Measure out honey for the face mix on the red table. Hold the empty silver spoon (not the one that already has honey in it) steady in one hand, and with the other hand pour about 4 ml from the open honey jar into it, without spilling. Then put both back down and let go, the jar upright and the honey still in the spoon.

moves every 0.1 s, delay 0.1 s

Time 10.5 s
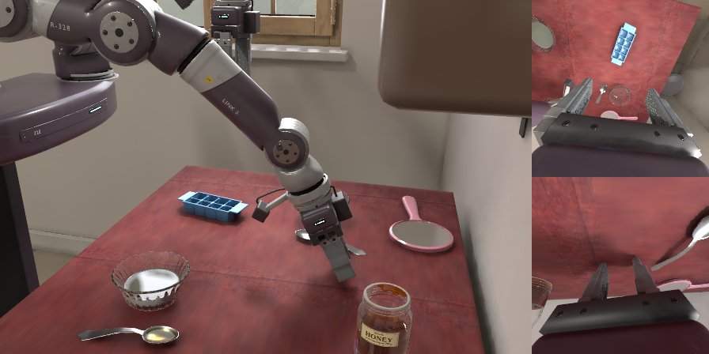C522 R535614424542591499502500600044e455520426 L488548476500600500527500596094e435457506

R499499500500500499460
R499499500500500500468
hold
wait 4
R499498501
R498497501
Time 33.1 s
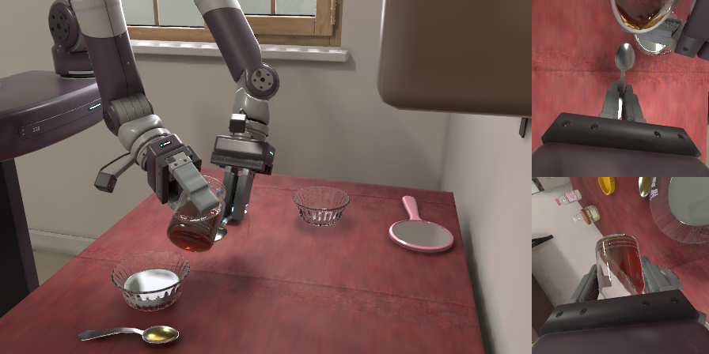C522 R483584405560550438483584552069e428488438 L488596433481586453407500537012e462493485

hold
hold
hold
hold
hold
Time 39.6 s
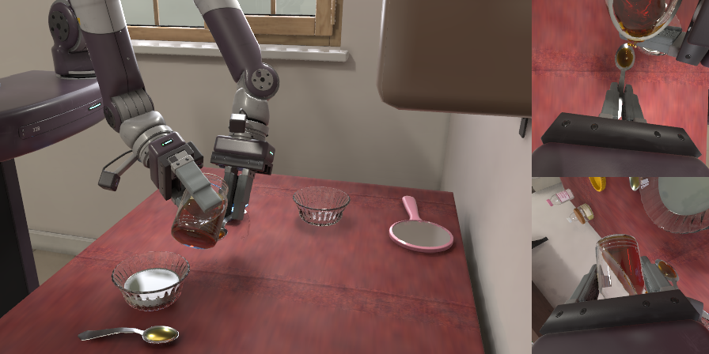C522 R484584408561554442485579559069e427487438 L488596433481586453407500537012e462493485

R499499502505500498500
R499499502504500498500
R499498501503500499500
R499498501502500500500
hold
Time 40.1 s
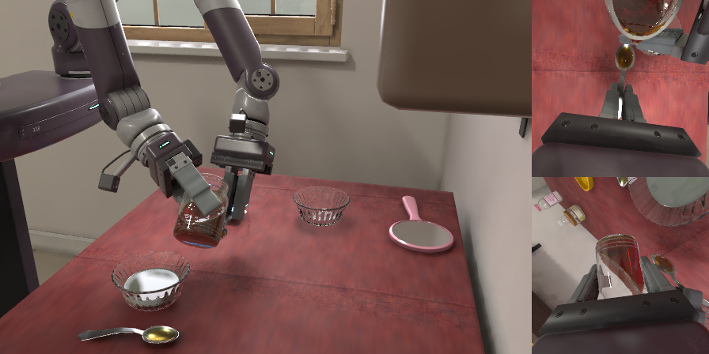C522 R484585409563558448488573567069e425485436 L488596433481586453407500537012e462493485

hold
R498499496503500498500
R498499490507500497500 L499499502
R504501483512502495500 L498502507500503500500
R513503477515505493500 L496505514500506500500
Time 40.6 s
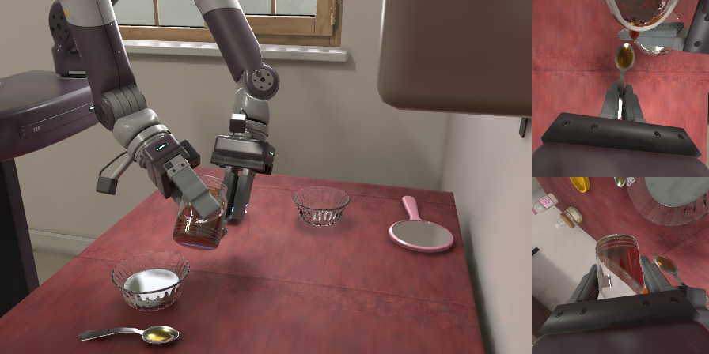C522 R484585407564559451489570570069e423485433 L488596433481586452407500537012e462493485

R526504476514509492500e504513481 L495510523500509500500e503502505
R537505477513511491500 L495516529501511500500e511507509
R542505478513512491500 L495523526501510500500e514514506
R544505479512512491500 L496526519500508500500
R543505479512512490500 L497523511
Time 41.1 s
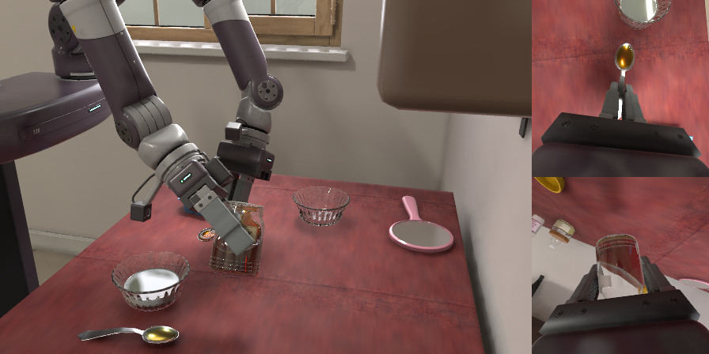C522 R500589394565563458511547588069e428492423 L486604445474586457414500551012e467497489

R542505479512512490500 L498517504
R542505479512512491500 L499512501
R543505480512511491500 L499508500
R543505480512511490500
R542506480512511490500 L499500500500501500500
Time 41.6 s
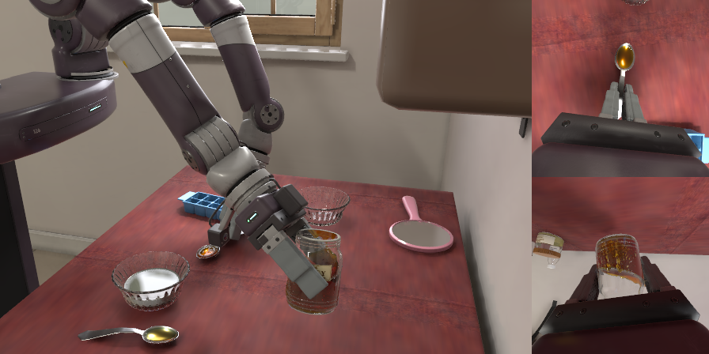C522 R525594382565562457538522590069e441505416 L485614448473586458416500554012e470504489

R537513483511510492500
R530520486508508493500
R517521493505505495500 L499500501
R505518499
R500512502
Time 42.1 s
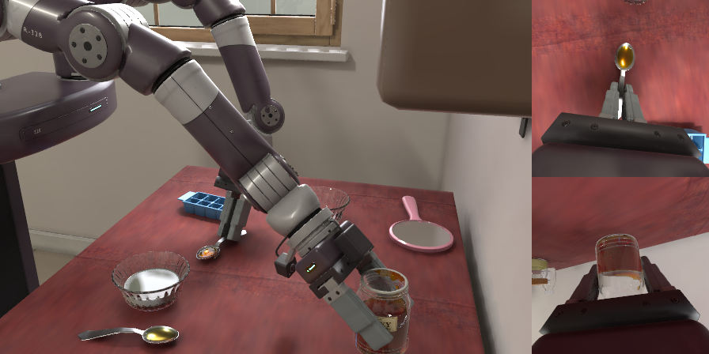C522 R543603373566562457554501584069e452523411 L485614448472586458416500555012e470504489

R499508502
R499503502
R499501502
hold
hold
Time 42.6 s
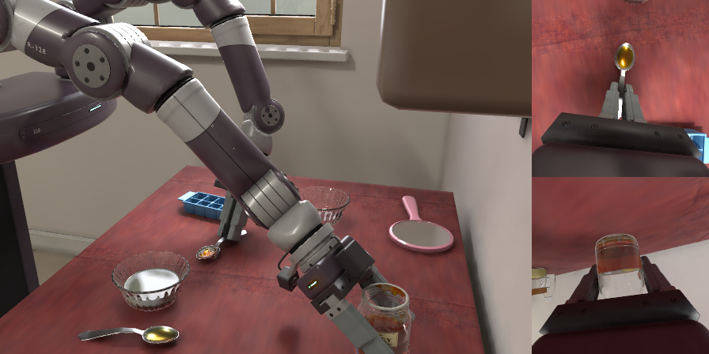C522 R543607373566561457554500584069e452528411 L485614448472586458416500555012e470505489

R499498501
hold
hold
hold
R498498501
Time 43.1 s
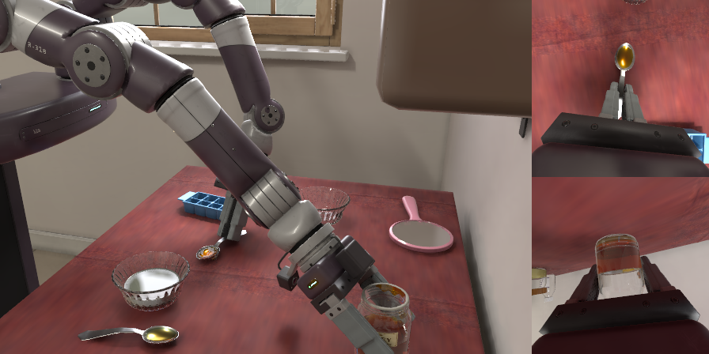C522 R543607373566562457554500584069e452528411 L485614448472586458416500555012e470505489

hold
R499498501
hold
R499499501500500500525 L499500500500500500526
hold
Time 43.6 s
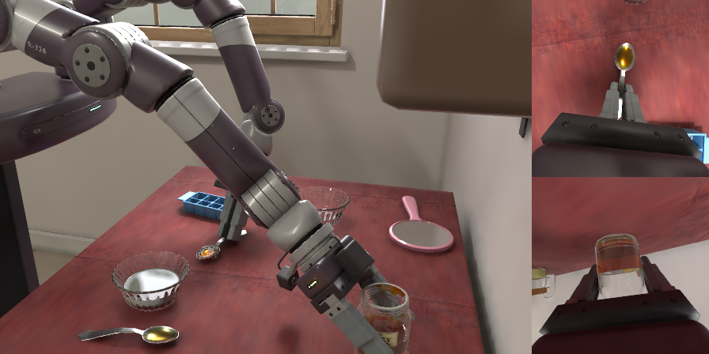C522 R543607373566562457554500584069e452528411 L485614448472586458416500555012e470505489

hold
hold
R498498501 L499498501
R492496505 L499490501
R484494511 L499482501501500499500
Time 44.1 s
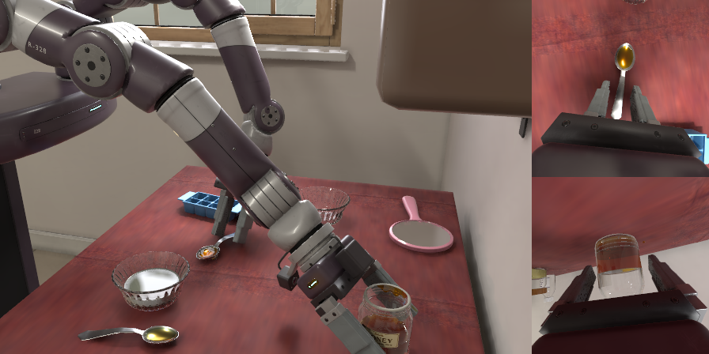C522 R543607373566562457554500584094e452528411 L485614448472586458416500555038e470505489

R474486517 L499479501509500494500
R467476521 L499482502517500489500
R468465520 L499488502521500486500
R474458517 L500494502523500485500
R483454511 L501497501523500484500
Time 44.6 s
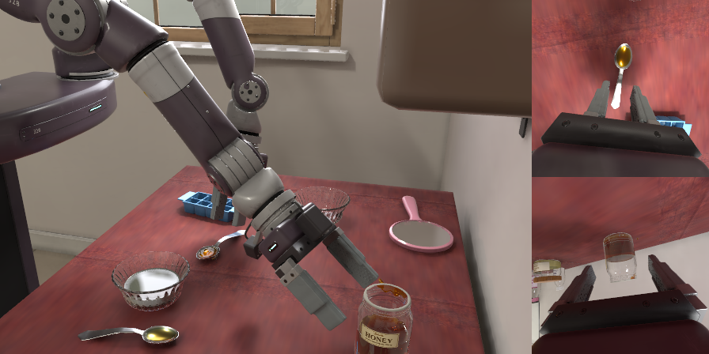C522 R530597382567561458554499584094e443512417 L485606448485596477416500555038e462492484

R492453505 L502497501522500485500
R496461502 L502497501518500488500
R498471501 L501498501513500490500
R499484501 L501499501507500494500
R499494501
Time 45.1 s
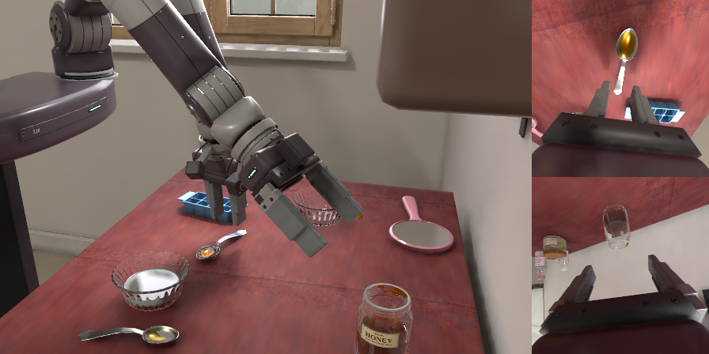C522 R525575385567561458554500584094e436492419 L486604449508599512416500554038e453492472

R500498501
hold
hold
hold
L499506501
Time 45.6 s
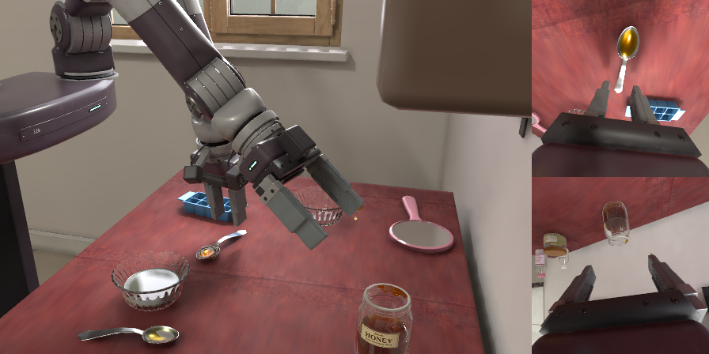C522 R525574385566562457554500584094e436491419 L486604449509599514416500554038e452492471

L499514501
L499518501
L499518502
L498515502
L499509501
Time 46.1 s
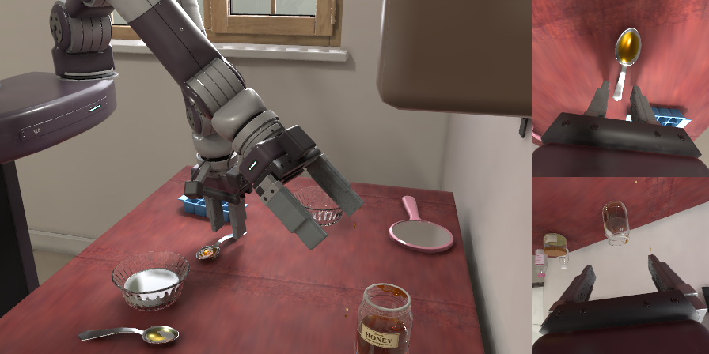C522 R525574385566562457554500584094e437491419 L486612449509599515416500554038e454498469

L499504501
hold
hold
hold
hold
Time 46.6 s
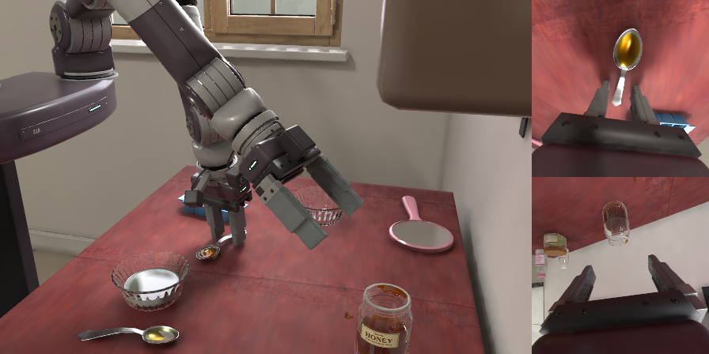C522 R525574385566562457554500584094e436491419 L486615449509599514416500554038e454500469

hold
L499499501500500500462
hold
hold
hold
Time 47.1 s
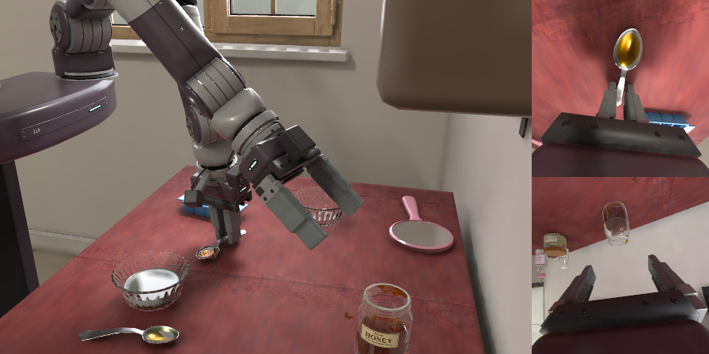C522 R525574385566562457554500584094e437491419 L486615449509599514416500554012e454500469

hold
hold
L500493501
L501486500500501500500
L505483500500505500500
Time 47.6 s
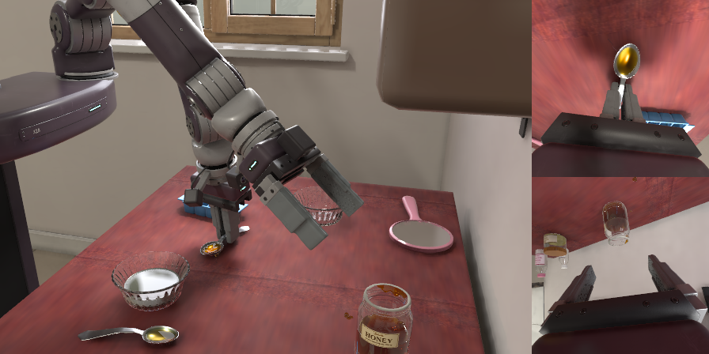C522 R525574385566562457554500584094e437491419 L486614449509599514416500554011e454499469

L511483499500510500500
L517489498500516500500
L521495498500520500500
L522498497500521500500
L522499497500521499500
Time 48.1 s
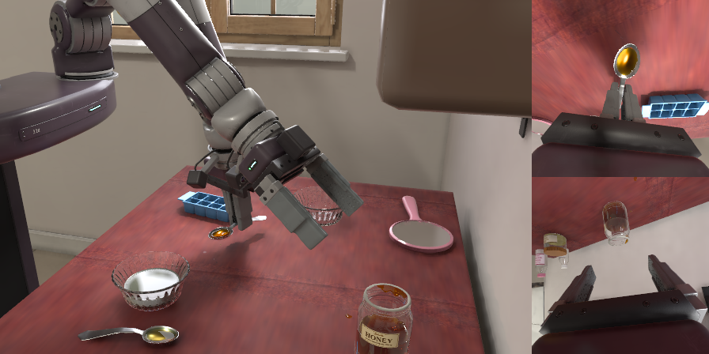C522 R525574385566562457554500584094e437491419 L493607448512599512431500572011e455496472

L522500498500521499500
L522498497499521500500
L522499497499521500500
L522499497500521499500
L521499497500521499500
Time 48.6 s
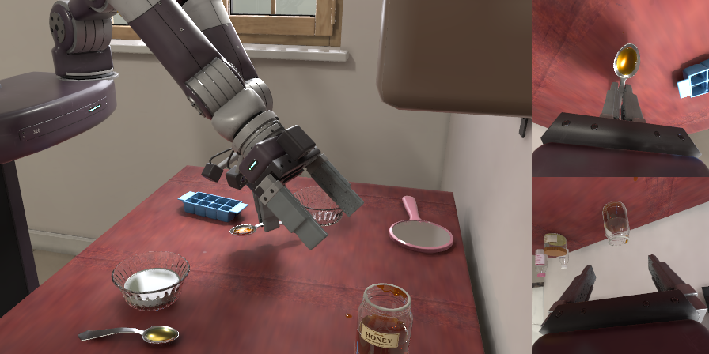C522 R525574385566562457554500584094e436491419 L506607446516599506466500594011e460500474

L521499497500521500500
L522499497499521500500
L521499497499521500500
L522499497500522499500
L521499497500522499500
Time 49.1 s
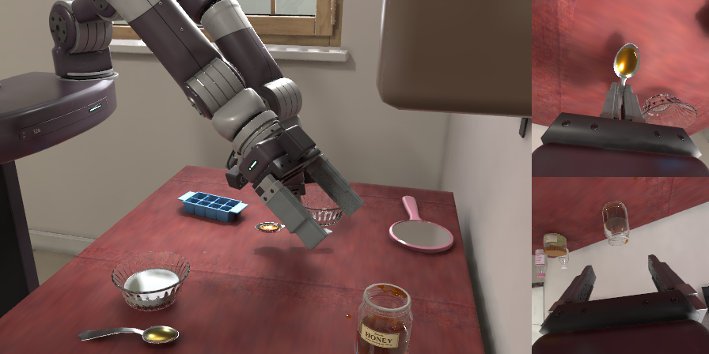C522 R525574385566562457554500584094e436491419 L518607444517599499505500600011e466505477

L521499498500521500500
L520500498500520500500
L518504498499518499500
L515508498499516499500
L509512499500510500500
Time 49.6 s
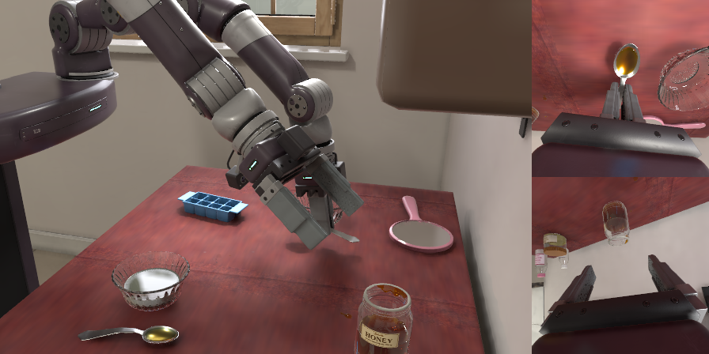C522 R525574385566562457554500584094e436491419 L530608443515599493543500590011e471516480

L504513500
L500511500
L499507500499500499500
L498504501
hold
